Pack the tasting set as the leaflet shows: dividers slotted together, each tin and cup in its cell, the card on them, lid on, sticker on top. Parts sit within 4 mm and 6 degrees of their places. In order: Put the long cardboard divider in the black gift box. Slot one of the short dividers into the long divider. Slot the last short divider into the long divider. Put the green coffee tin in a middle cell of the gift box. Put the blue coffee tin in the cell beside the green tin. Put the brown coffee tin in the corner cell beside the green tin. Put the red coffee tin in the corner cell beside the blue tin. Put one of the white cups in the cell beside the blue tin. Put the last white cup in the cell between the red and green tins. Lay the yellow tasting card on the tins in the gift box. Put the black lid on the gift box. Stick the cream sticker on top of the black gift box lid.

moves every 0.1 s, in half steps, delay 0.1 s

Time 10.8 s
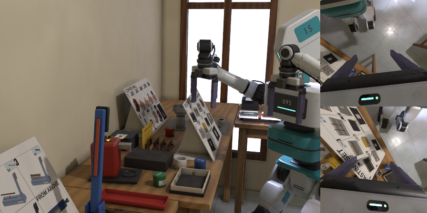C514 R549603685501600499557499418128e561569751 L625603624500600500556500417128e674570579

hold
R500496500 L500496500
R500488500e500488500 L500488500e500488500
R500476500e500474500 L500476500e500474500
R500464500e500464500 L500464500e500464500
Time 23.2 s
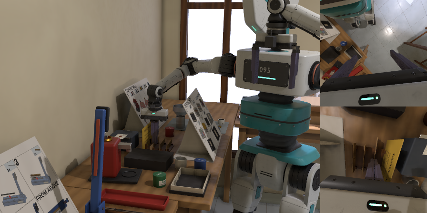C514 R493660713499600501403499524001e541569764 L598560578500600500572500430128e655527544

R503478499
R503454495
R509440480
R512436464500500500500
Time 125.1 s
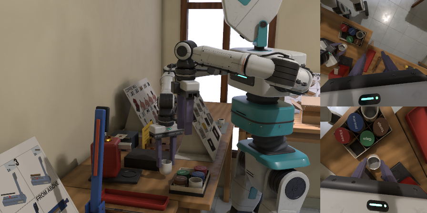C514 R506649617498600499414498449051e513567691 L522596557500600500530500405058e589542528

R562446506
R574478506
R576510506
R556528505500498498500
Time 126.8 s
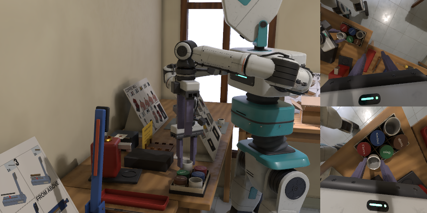C514 R527652619499600500414499448051e514569691 L522596557500600500530500405058e589542528

R500518500500500500515
R500510500500500500507
hold
hold
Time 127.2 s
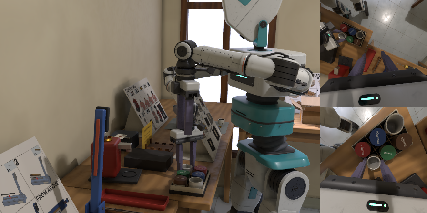C514 R527656620499600500414499448054e514572691 L522596557500600500530500405058e589542528

hold
hold
hold
hold
R500478502
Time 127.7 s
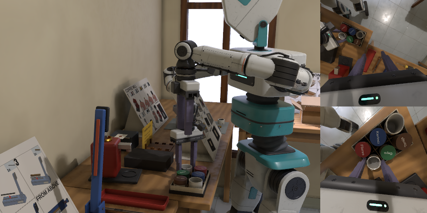C514 R527657620499600499414499448058e514572691 L522596557500600500530500405058e589542528

R498454506500502500500
R493442520500506500500
R484438537500510500500e488460539
R475436556500516500500e487456559
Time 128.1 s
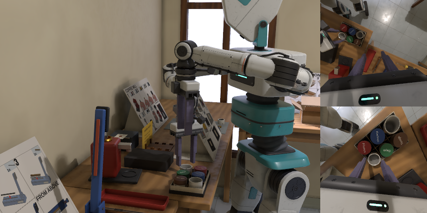C514 R526648622499600499413498450058e513567694 L522596557500600500530500405058e589542528

R468438572500520500461
R466438578502520500500
R464436578502522498500
R465444582502522498500
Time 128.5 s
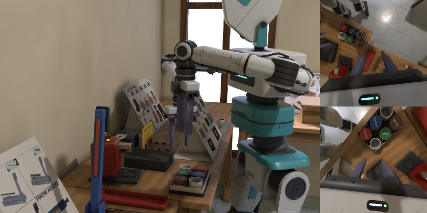C514 R519634636498600499407498462058e510558710 L522596558500600500530500405058e589542529

R463456586502522500500
R459472591502522500500
R457486597502522500500
R459494596500520500500
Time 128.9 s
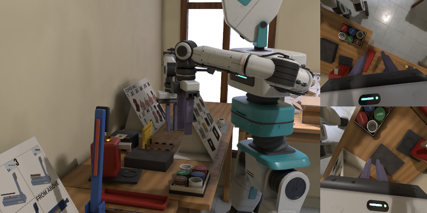C514 R511624655498600499402498479019e513554730 L522596557500600500530500405058e589542528

R459496596500520500500e537494582
R458498599502522500500
R456500599502522500500
R455504597502520500500
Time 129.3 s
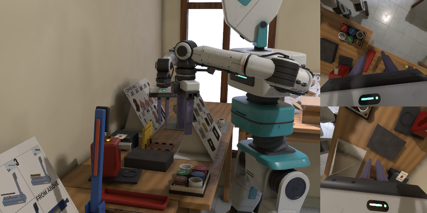C514 R502623677498600499400498495019e521553750 L522596557500600500530500405058e589542529

R457504597502520500500
R459504596502522500500
R459504596500522500500
R459506592500520500500
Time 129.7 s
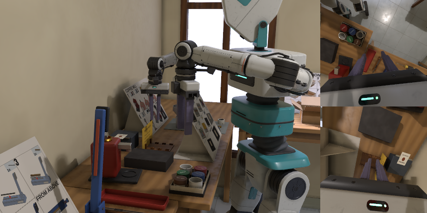C514 R493624696499600500400499509019e531555763 L522596557500600500530500405058e589542528

R463508582502518500500
R475520554502512500500
R489528523
R496520506
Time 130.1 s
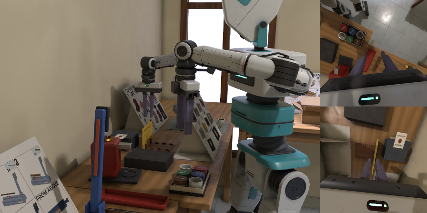C514 R485626715499600500403499524019e537557769 L522596558500600500530500405058e589542529

hold
R500502500500500502500
hold
hold
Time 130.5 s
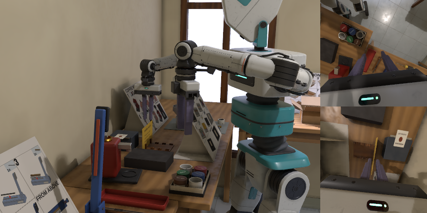C514 R484629716499600500403499524019e537558769 L522596557500600500530500405058e589542529

hold
R498514496e498496496
R496528492
R496532494
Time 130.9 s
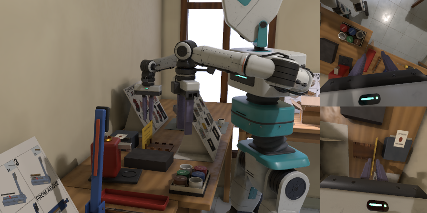C514 R484630716498600500403498524019e537558769 L522596557500600500530500405058e589542529

R500530496
R500524498
R498520498500502500500
hold
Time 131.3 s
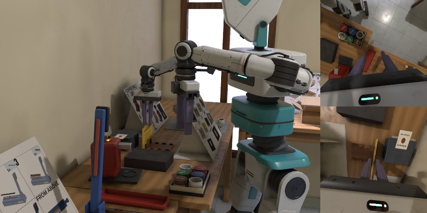C514 R483637715499600500403499524019e536559768 L522596557500600500530500405058e589542528

R500504500500500500500
hold
R500500500500500500482
hold
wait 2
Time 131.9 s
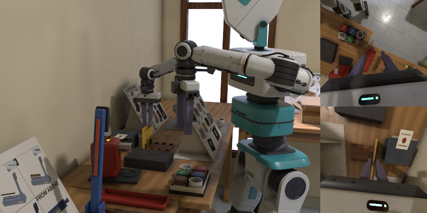C514 R483638715499600501403499525019e535559767 L522596557500600500530500405058e589542528

hold
hold
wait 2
R500476496
R503452490
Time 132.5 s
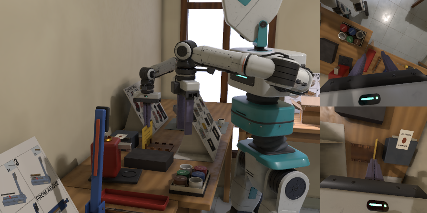C514 R483638715499600501403499525001e535559767 L522596557500600500530500405058e589542528

R514442469498500496500
R525446446497500490500
R531458420497500486500
R537472404497500484500e453484447
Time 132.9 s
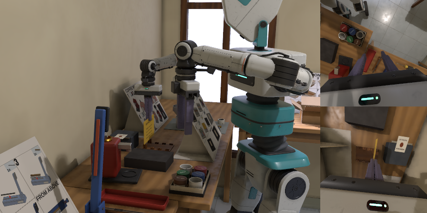C514 R486627708502600499403502525001e533557765 L522596558500600500530500405058e589542528

R538486398497500484500
R540496398495500486500
R544502397495500484500
R544502397495500484500
